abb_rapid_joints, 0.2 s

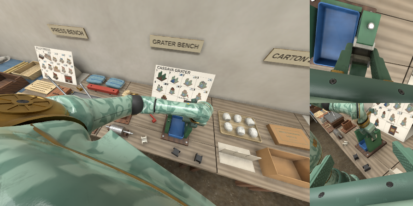R joints -23 64 30 115 -71 85 -94, 340 -313 1148, 21 91 -35, 97 -24 -5, 110. L joints 52 10 -74 84 69 -110 -59, 462 23 890, 25 8 -96, 30 -95 0, 32. Torso joints 423. Base. Camera 103 41 1454, 52 34 -79, 55 -84 0
T_ROB_R: MoveAbsJ [-22.9,63.9,29.5,114.9,-71.1,85.3,-93.6], vmax, fine, tool0;
T_ROB_R: g_MoveTo 110.0;
T_ROB_L: MoveAbsJ [51.7,9.7,-74.0,84.3,68.6,-110.1,-59.4], vmax, fine, tool0;
T_ROB_L: g_MoveTo 32.5;
Set_torso [423.3];
Set_base [0.0,0.0,0.0];

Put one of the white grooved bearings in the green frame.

T_ROB_R: MoveAbsJ [-22.9,63.9,29.5,114.8,-71.1,85.3,-93.7], vmax, fine, tool0;
T_ROB_L: MoveAbsJ [51.1,9.4,-74.5,82.7,66.9,-107.8,-60.8], vmax, fine, tool0;
T_ROB_L: g_MoveTo 0.2;
Set_base [0.2,0.1,0.0];
